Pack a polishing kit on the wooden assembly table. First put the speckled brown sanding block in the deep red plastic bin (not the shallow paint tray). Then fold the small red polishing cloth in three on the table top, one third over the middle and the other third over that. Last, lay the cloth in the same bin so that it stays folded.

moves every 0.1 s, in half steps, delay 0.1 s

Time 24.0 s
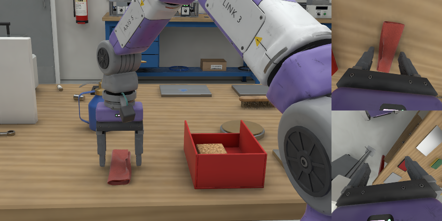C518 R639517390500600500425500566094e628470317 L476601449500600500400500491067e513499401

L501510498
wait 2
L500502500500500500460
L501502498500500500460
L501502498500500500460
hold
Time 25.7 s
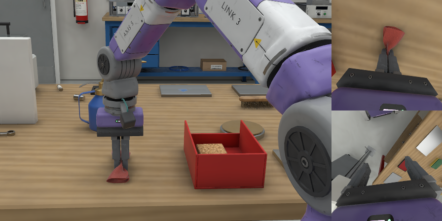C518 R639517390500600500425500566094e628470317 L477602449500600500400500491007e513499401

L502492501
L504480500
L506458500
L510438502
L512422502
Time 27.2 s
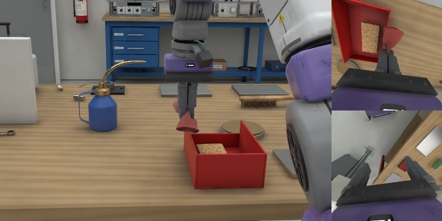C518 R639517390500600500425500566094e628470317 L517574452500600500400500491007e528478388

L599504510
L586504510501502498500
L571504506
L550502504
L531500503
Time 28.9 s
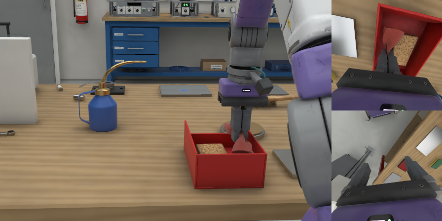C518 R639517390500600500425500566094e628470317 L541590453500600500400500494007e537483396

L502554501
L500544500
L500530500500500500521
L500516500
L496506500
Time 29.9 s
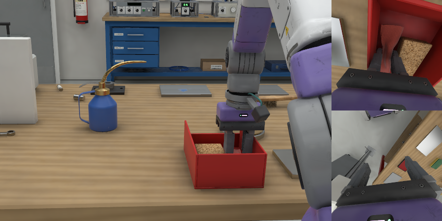C518 R639517390500600500425500566094e628470317 L540599453500600500400500494028e538487400

L500474500
L500478500
L500486500
L500492500
hold
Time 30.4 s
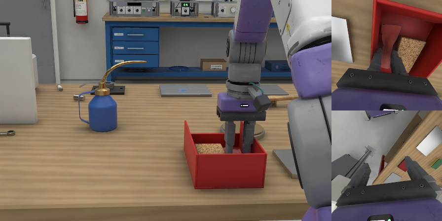C518 R639517390500600500425500566094e628470317 L540594453500600500400500494028e538485398

hold
L500500500500500500472
hold
hold
hold
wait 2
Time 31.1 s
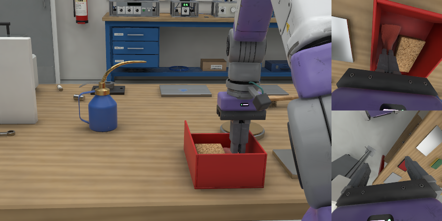C518 R639517390500600500425500566094e628470317 L540594453500600500400500494000e538485398

hold
L500504500
L500510500
L500518500
L500524500
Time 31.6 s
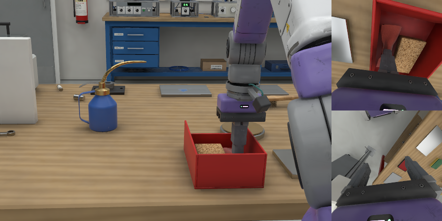C518 R639517390500600500425500566094e628470317 L540596453500600500400500494000e538486399

L500524500
L500518500500500500529
L500510500
L500502500
hold
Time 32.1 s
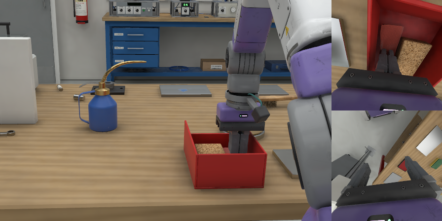C518 R639517390500600500425500566094e628470317 L540600453500600500400500494021e538488401

hold
hold
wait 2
L500492500
L500480500
L498462499
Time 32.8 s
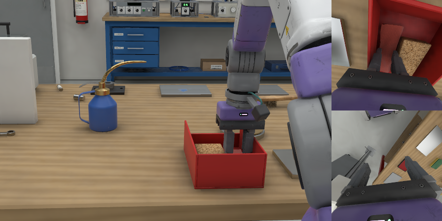C518 R639517390500600500425500566094e628470317 L540598453500600500400500494029e538487400

L496444500500500500515
L489428500
L485418499
L487410499
L492408499
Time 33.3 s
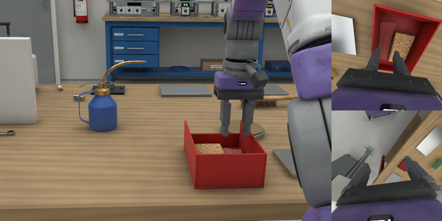C518 R639517390500600500425500566094e628470317 L537578453500600500400500494044e535478390

L494418500
L496432499
L498454499
L497474501
L500488500
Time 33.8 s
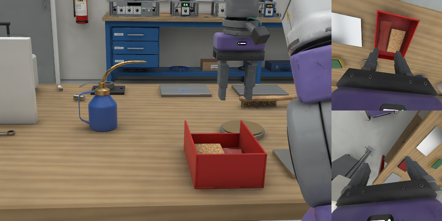C518 R639517390500600500425500566094e628470317 L536562453500600500400500494044e533474384

hold
hold
hold
hold
hold
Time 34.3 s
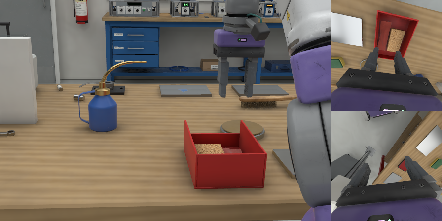C518 R639517390500600500425500566094e628470317 L536561453500600500400500494044e533474384

hold
hold
hold
hold
hold
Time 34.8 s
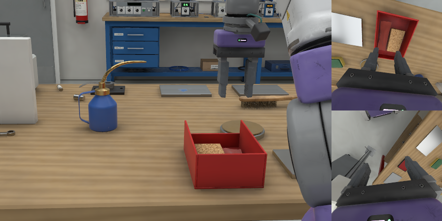C518 R639517390500600500425500566094e628470317 L536561453500600500400500494044e533474384

done
